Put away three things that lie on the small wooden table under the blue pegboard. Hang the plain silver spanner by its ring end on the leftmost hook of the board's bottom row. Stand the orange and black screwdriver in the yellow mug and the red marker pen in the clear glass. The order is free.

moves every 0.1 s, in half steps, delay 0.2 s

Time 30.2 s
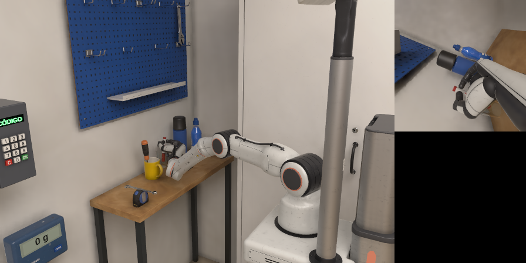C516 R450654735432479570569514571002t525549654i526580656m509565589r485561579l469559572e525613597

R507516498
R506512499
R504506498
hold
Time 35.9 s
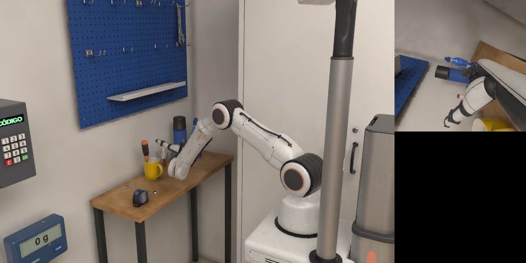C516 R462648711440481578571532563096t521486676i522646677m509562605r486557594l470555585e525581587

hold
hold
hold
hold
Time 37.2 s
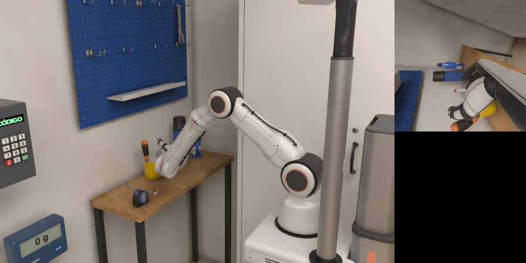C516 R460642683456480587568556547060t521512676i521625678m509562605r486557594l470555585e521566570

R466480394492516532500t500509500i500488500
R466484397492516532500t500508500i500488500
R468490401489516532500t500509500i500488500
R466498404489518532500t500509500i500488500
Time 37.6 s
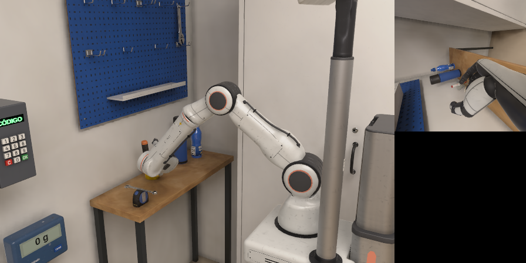C516 R454637661471479593557574535039t521525676i521609678m509562605r486557594l470555585e519560556

R461506403490518531500t500510500i500494500
R460518401490518531500t500503500i500494500
R461524400489520532500t500503500i500497500
R464530405489520529500i500496499r500500499
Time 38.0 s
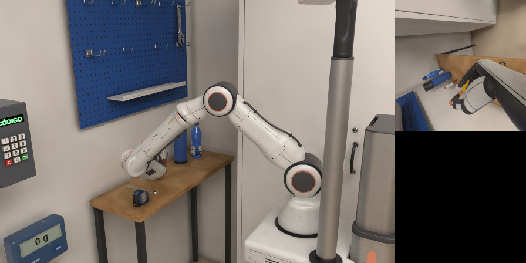C516 R448637640488483598542588521020t521537677i522595678m509562605r486557594l470555585e516559547

R466538412489522529500t500506499i500493498m500500497r500500497l500500498
R467552418490524528500t500500499i500499500m499500500r500500499l501500500
R468566426491524526500t500502500i500498500m499500500l500500499
R470582436492526525500t500499501i500503501m500500502r500500501l500500501
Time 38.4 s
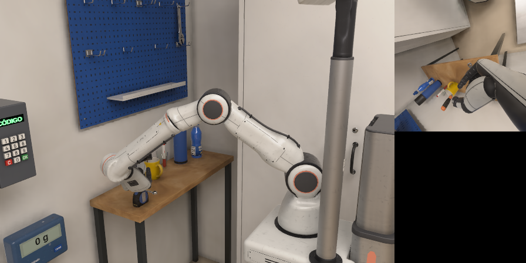C516 R441644618506491599523597507014t522541676i522590677m509562604r486557593l470555584e510564539

R476586451495526525500r500500501
R487582481496522520500i499502500
R498572506497518516500
R508544525500512510500
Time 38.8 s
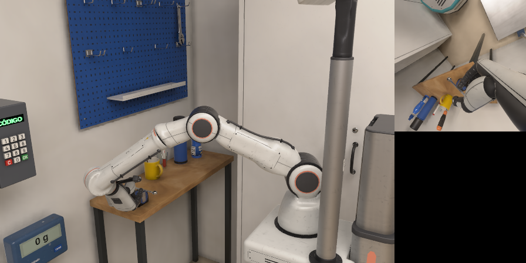C516 R435662604527500596505600499014t521541677i522591678m509561605r486557593l470555584e501579536

R511514527
R509498518499498502500
hold
hold
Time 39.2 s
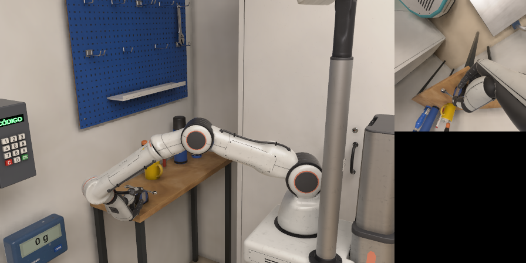C516 R436672608536502593498600499014t521541677i521592678m509562606r486557594l470555584e498586539

hold
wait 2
R503500503
hold
hold
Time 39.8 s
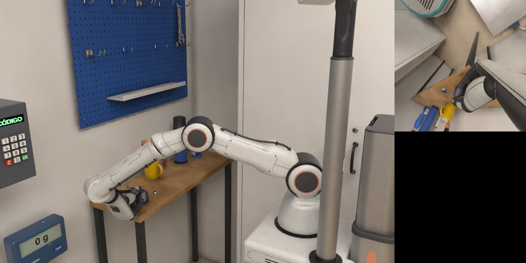C516 R436672608535503594498600498014t521541677i521592678m509562606r486557594l470555584e498585539

hold
R508500515
R513502529
R515502536
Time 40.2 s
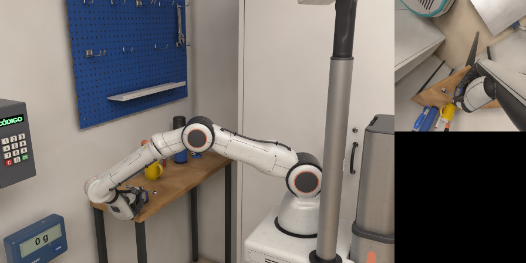C516 R436672609535503594498600498014t521541677i521592678m509562606r486557594l470555584e498586539

R515504536
R514502530
R514500524
R512498517
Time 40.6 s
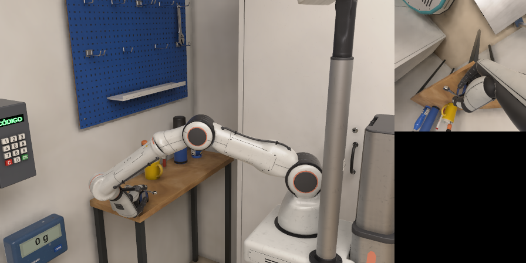C516 R439674616535503593498600498014t521541677i521592678m509562606r486557594l470555584e499585543

R510498513
R506498508
hold
hold
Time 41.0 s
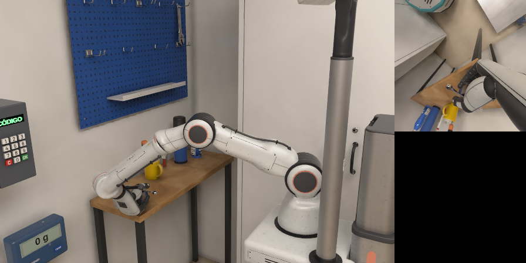C516 R441674620535503594498600498014t521541677i521592678m509562606r486557594l470555584e500584545

Rt500506500i500496500
hold
Rt500506500i501496500
Rt500505500i501496500
Rt500505500i501496500
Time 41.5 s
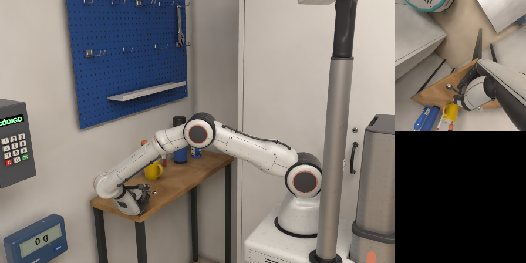C516 R441674620535503594498600498007t522546677i522588678m509562606r486557594l470555584e500584545

Rt500505500i500496500
Rt500505500i500496500
Rt500500499i500496500
Ri500496500
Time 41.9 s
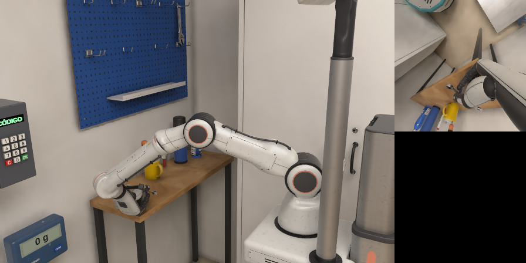C516 R441674620535503594498600498000t522552677i523584678m509562606r486557594l470555584e500584545

Rt499498500i500495500
Ri501495500
Ri501495500
Rt500505499i500496499
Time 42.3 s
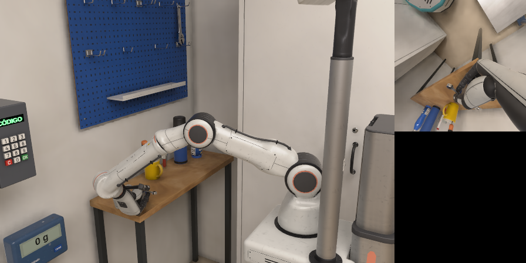C516 R441674620535503594498600498000t521550677i523578678m509562606r486557594l470555584e500584545

Rt501515496i502488496m500500497r500500497l500500498
Rt503525492i504479491m500499495r500500496l501501496
Rt503530488i505473487r500500496
Rm500500495r500500496l501501496
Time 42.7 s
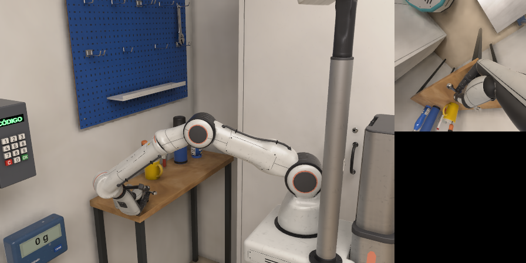C516 R441674620535503594498600498000t521553677i524574678m509562604r486557592l470556583e500584545

Rt503529488i504473487m500500495r500500496l501501497
Rm500500496r500501496l501501497
R502488501m500500496r500501496l500501497
R500466503m500500496r499501496l500501497
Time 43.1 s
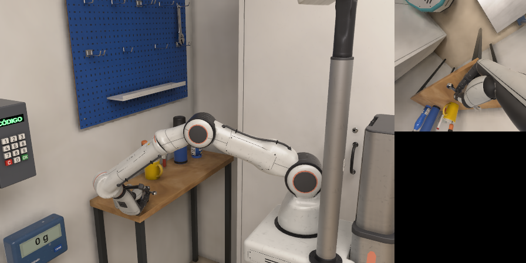C516 R441673620535503594497600498000t522554676i524573678m509561597r486557587l470557578e500584545

R501442496501496498500m500500496r499501496l500501497
R501428483502492494500t505528489m500501497r499501497l500501497
R503420466506484489500
R503416453513478485500i505472487m500502498r500502498
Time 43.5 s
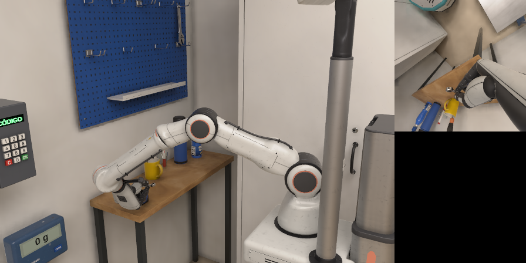C516 R440665619533502594499600498000t519555676i524573678m509561592r486558582l469559574e502580544

R504410451516474484500
R504404461516472487500
R502400476516470490500
R502396488515468494500
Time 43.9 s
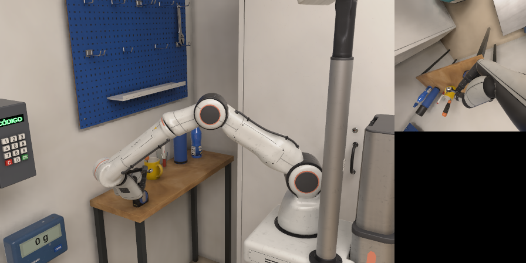C516 R439645610514491599509599508000t519555676i524573678m509563590r486560580l469559572e508566536

R500396497513466497500t508528489r499501499
R497400503511468499500
R494404511510468500500
R493406518507466504500
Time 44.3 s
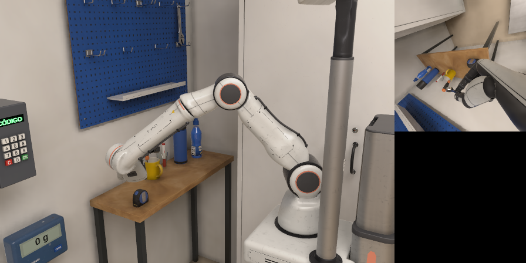C516 R438623608488480597508597521000t519555676i524573678m509564590r485561580l469559572e523550532

R495404522506464505500
R496408520507464504500
R492408519507464504500
R490412518507464504500
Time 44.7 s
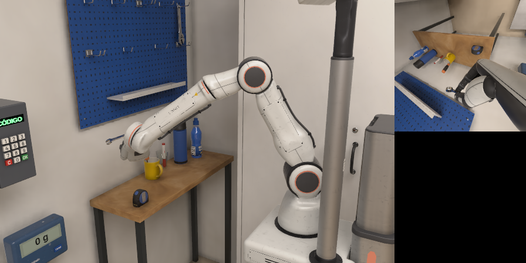C516 R434602611464474590500596527000t519555676i524573678m509564590r485561579l469559572e540538532

R490412515507464504500
R491414514509462502500
R490412509510462500500
R489412507510464500500
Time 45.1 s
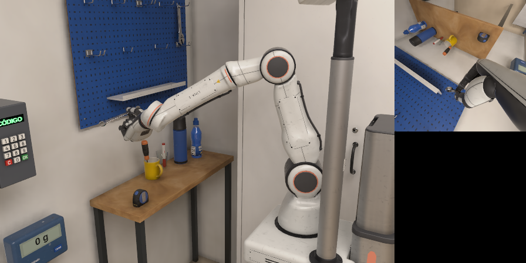C516 R430582613442468575489594532000t519555676i524573678m509564590r485561579l469559572e557532532

R487412503511464499500
R487410503514464499500t509528489i505473487
R489412504514464499500
R491414505513464497500
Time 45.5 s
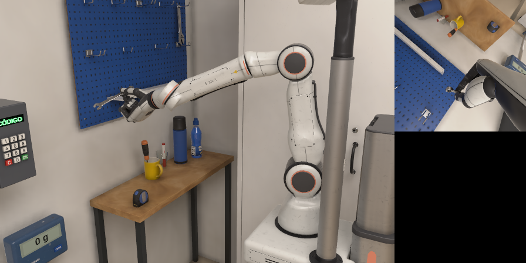C516 R425563613424463553480591535000t519555676i524573678m509564590r485561579l469559572e571529531

R492424506511468496500
R492438506510476498500
R491444505510480498500
R491446505508482496500
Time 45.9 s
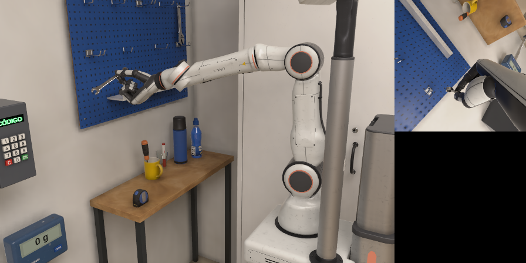C516 R422547612413461529473589538000t520555676i525573678m509564590r485561579l469559572e576529530

R487438513508478496500
R479424522511470496500
R469418537510464498500t509528489
R459430546506464499500
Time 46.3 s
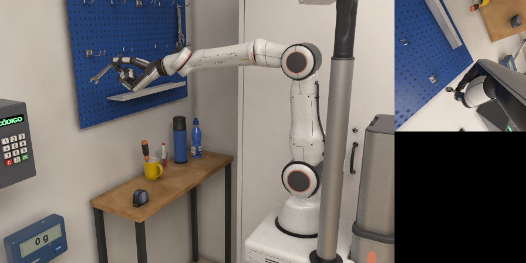C516 R419534613408462512469587539000t520555676i525573678m509564590r485561579l469559572e575529531

R448454553504468501500
R439484551503472505500
R451508537501482506500
R472520521501492506500
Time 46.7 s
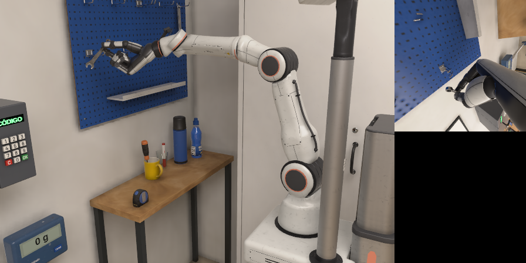C516 R408522622408464487462586533000t520555676i525573678m509564590r485561579l469559572e560533545

R493512505t510528489
hold
R503498500
hold
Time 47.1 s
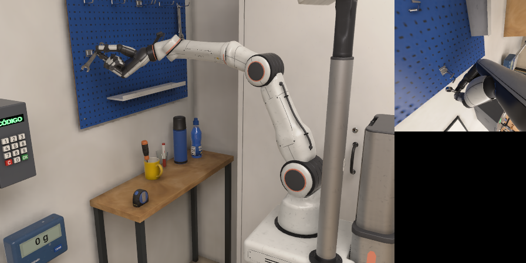C516 R403525625410462481457585531000t521555676i525573678m509564590r485561579l469559572e552537554

hold
hold
R503498497
R501498496
hold
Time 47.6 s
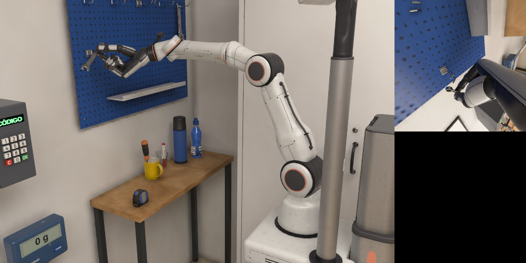C516 R403526626410461481457585531000t521555676i525573678m509564590r485561579l469559572e552537554

hold
Rt511529489i504473488
hold
hold
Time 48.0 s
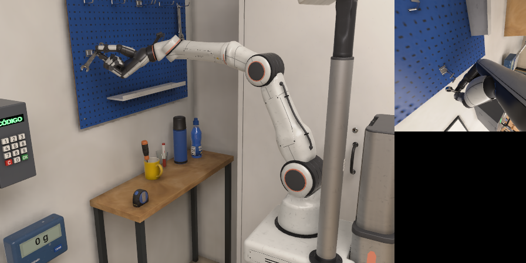C516 R402526625410461481457585531000t521555676i525573678m509564590r485561579l469559572e552537553

R504498498498498499500
R504498498496498499500
R503496500494498501500
R503498500494496501500
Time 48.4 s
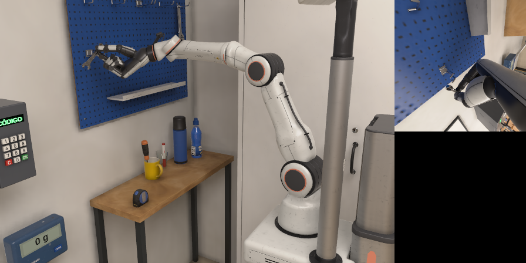C516 R402526625410462481457585530000t521555676i524574678m509564590r485561579l469559572e552537554

R504500501492492501500
R504502501487490500500
R504502501484488500500
R504502501483488499500
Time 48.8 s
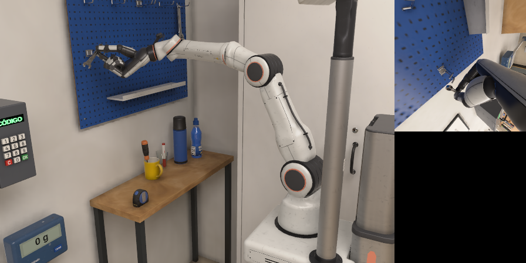C516 R403526625410461480457587524000t521555676i524574678m509564590r485561579l469559572e551538555

R504502501483488499500
R503504503487488500500
R500506503492492501500
R500508503494496501500
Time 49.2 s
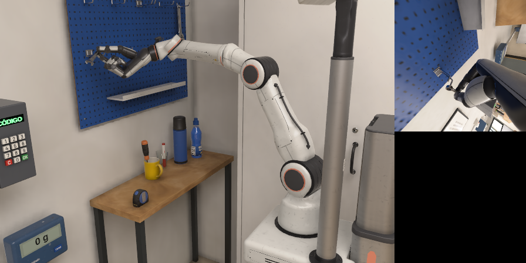C516 R403527625411459478457590509000t521555676i524574678m509564590r485561579l469559572e548541559

R497510500499498504500
R496514502
R493516505503500505500
R496510505506500508500
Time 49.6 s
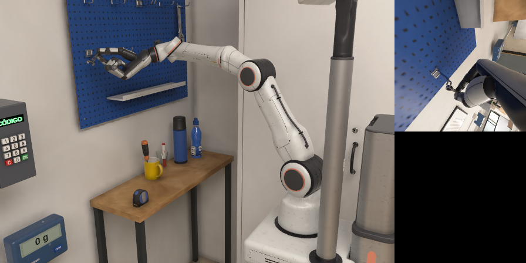C516 R403529626413457476455589504000t521555676i524574678m509564590r485561579l469559572e547543562

R496508505508500512500
R495508503508500515500
R496510505513498516500
R496512507517496517500
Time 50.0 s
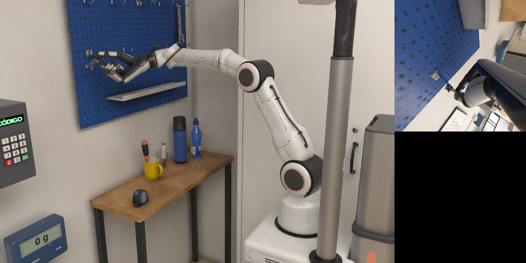C516 R401532627415453474450586507000t521555676i524574678m509564590r485561579l469559572e546544563

R497512510520492517500
R497510510526490516500
R497508510530492514500
R497506510529496511500
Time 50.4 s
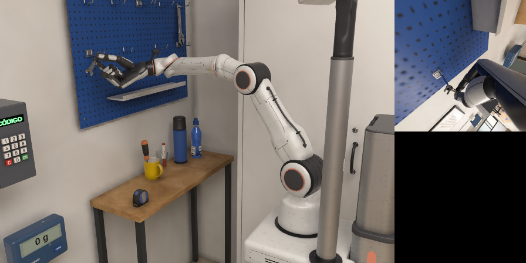C516 R400534628423447465440578515000t521555676i524574678m509564590r485561579l469559572e543547566

R497506513529498509500
R496506515532502506500
R496504515533504501500
R497500513531506500500
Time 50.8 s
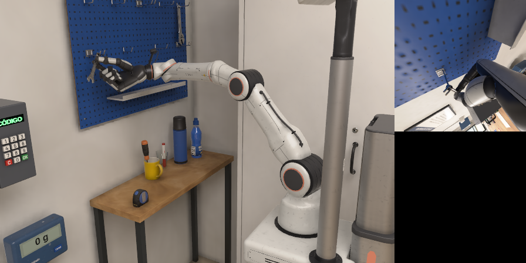C516 R399536630429451449432567529000t521555676i524574678m509564590r485561579l469559572e539553573

R497500513529508496500
R498498512530508492500
R501496511529508490500
R503498513527510489500
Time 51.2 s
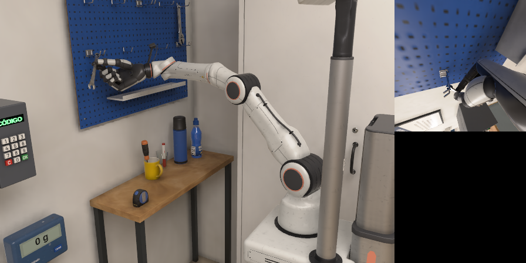C516 R397538633427465441434558548000t521555676i524574678m509564590r485561579l469559572e537556575

R501498511527510489500
R501496508527508489500
R499496507523506491500
R501496506518506491500
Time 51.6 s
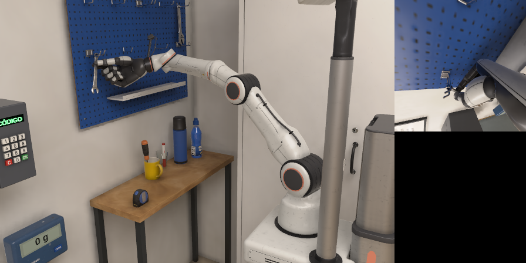C516 R397539636422484440441550564000t522555676i524574678m509564590r485561579l469559572e537556575

R500498503515504492500
R500498503512504495500
hold
R501498498503502500500
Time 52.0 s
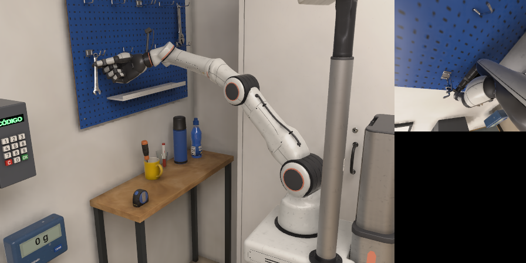C516 R396540637419500442447543573000t522555676i524574678m509564590r485561579l469559572e536557575

hold
R503498500501500498500
R503496500
R503496500501500498500
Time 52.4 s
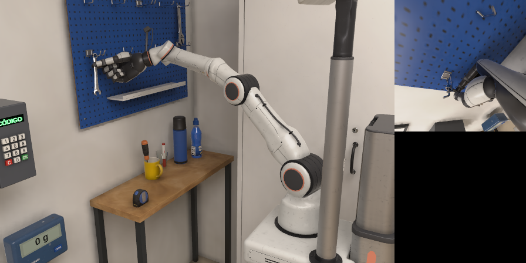C516 R396540638418502443449541575000t522555676i524574678m509564590r485561579l469559572e536557575

hold
hold
Rt506519493i503482492
Rt502504499i501496499
